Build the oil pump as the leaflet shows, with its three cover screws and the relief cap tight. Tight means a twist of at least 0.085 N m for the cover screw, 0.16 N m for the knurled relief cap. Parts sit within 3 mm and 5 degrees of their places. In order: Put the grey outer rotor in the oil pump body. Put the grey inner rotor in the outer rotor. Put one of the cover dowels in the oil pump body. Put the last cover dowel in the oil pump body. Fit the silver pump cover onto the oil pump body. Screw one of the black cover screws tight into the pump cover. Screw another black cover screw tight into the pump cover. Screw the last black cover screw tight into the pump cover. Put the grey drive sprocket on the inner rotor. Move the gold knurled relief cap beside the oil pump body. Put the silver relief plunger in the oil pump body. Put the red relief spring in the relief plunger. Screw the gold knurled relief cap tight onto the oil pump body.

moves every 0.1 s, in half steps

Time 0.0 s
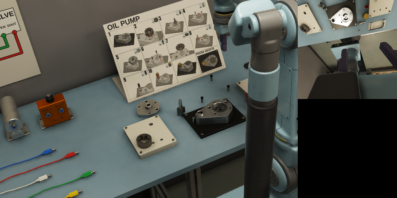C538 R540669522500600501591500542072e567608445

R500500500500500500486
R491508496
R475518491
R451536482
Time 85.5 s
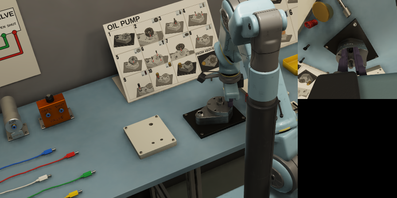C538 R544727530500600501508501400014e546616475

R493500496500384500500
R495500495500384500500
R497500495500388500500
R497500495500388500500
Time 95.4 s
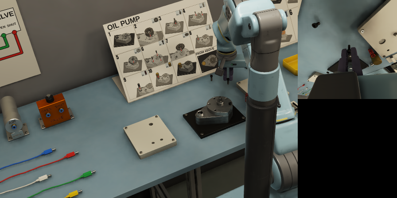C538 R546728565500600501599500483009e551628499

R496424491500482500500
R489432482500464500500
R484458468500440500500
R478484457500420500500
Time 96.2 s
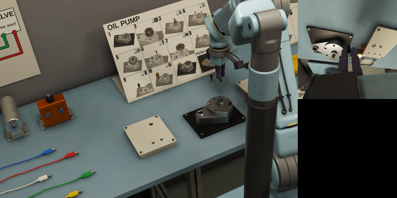C538 R538714548500600501560499580009e557618484

R476500448500404498500
R477504451500408500500
R480516459500424500500
R484528470500442500500
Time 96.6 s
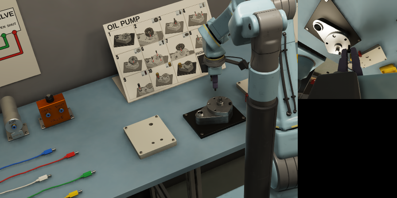C538 R533716538500600502501498600009e559616479

R491532484498468500500
R497528493500488502500
R500516500500498502500
R500504500
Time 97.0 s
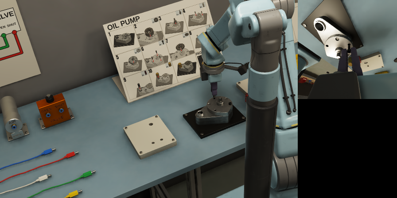C538 R532721537500600501491499600009e559617481

hold
hold
hold
R502504500500500498500
R502510500
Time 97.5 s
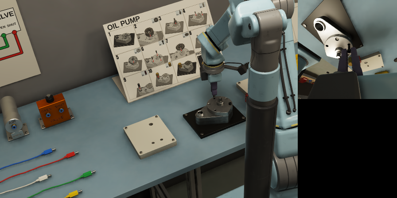C538 R532721537500600501491499600009e559617481

R500514500
R498516500
R498516500
R500516500
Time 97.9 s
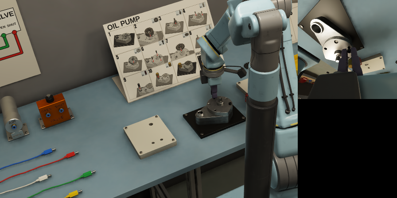C538 R532725537501600501491499600009e558618484

hold
hold
hold
R498500500500546500500
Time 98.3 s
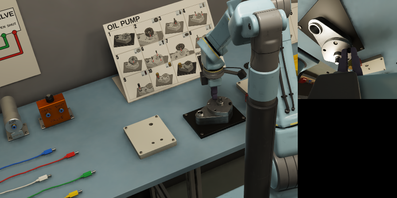C538 R532726537501600501491499600009e558618484

R496500499500592500500
R496500499502604500500
R496500501502606500500
R498500502500606500500
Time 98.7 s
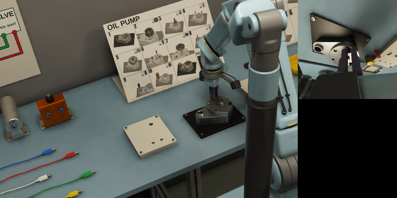C538 R531726537500600502561498579009e553618482

R498500502498608500500
R497500504500606500500
R499500504500608500500
R499500504500608502500
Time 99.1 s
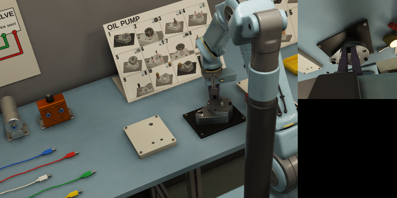C538 R531726538501600501600499508009e548619481

R499500504500606502500
R501500504500606502500
R501502504500604500500
R501502504500608500500
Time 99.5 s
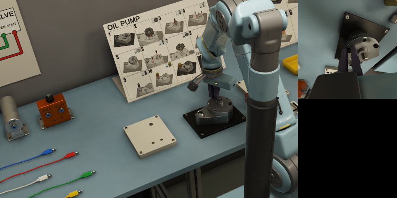C538 R531726539501600501574500433009e542620480

R504502503500606500500
R504502503500606500500
R504502503500606500500
R504502501500604500500
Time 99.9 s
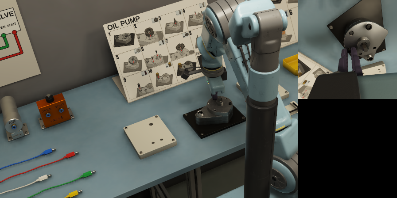C538 R532726539501600500502500400009e536621478

R504502501502608500500
R504502501502606500500e456514487
R502502500502600500500
R502502500502562500500
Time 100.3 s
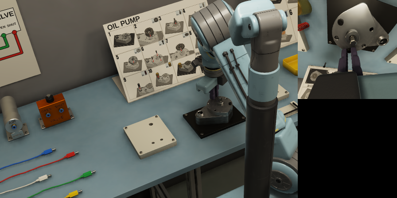C538 R533726539500600500429500429009e527624476

hold
hold
hold
R500502502500500500510
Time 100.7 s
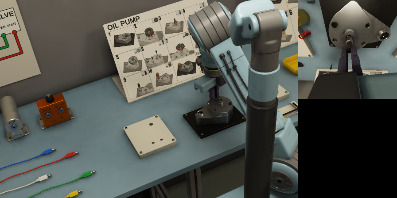C538 R533726539500600500423500436009e526624475

R500502502500500500507
hold
hold
R502500502500472500500
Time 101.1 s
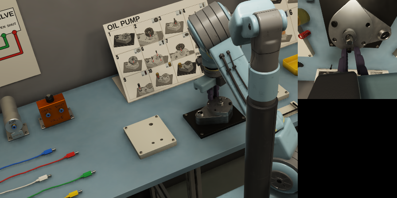C538 R533726539500600500425500434016e526624475

R501500506500424500500
R496500507500392500500
R493500505500384500500
R492498500500384500500
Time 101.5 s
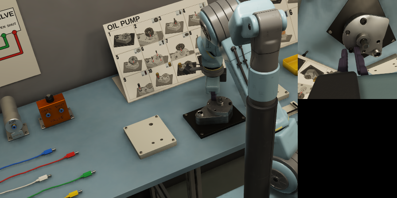C538 R532726540500600501494501400016e533622478

R494498499500386500500
R493500496500384500500
R493500496498382500500
R495500495498384500500
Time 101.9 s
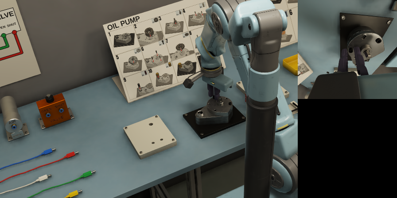C538 R530726540500600500574500433016e540620480

R495500493500384500500
R498500491500384500500
R500500492500386500500
R502500492500384500500
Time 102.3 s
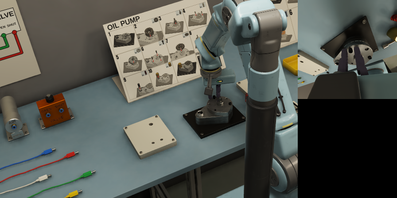C538 R530726538500600501599500515016e547619481

R502500492500386500500
R504500493500388500500
R505500495500390500500
R507500495500390500500
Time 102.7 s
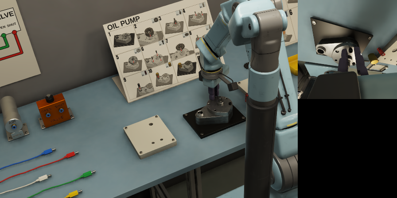C538 R531726536500600501552499585016e553618482

R507500497500392500500
R507500497500392500500
R508500500500390500500
R508500502500394500500
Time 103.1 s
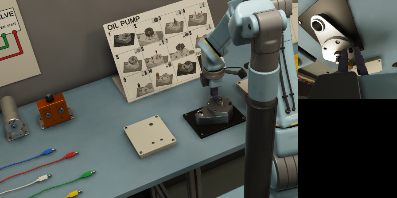C538 R533726536500600501472499596016e559618484

R507500504500394500500
R505500503500398500484
R501500504500432500500
R497500505
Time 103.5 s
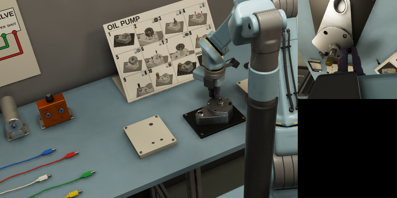C538 R533726537500600502423499564010e563619486

R498500500500534500500
R496500497500584500500
R496500497500608500500
R496500497500612500500
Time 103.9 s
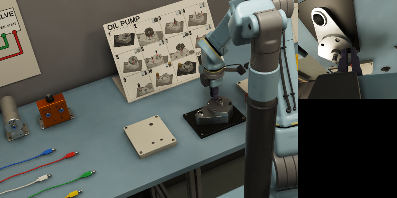C538 R532726537501600502474499596008e560619485

R496500497500610502500
R496500499500610502500
R496500499500612500500
R496500501500610500500
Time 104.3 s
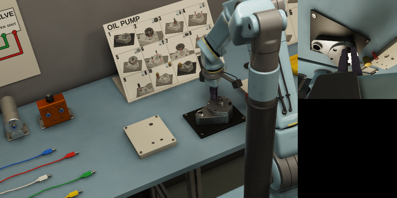C538 R531726537500600502555498584008e554618483

R496500501498612500500
R498500502498612500500
R497500504500610500500
R499500504500612500500
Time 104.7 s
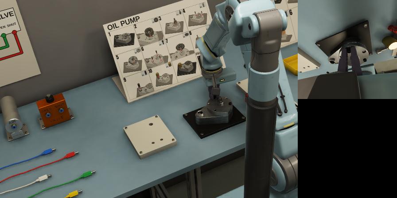C538 R531726538501600501599499513008e549619481

R499500504500612500500
R499500504500612500500
R501500504500614502500
R501500504500616502500
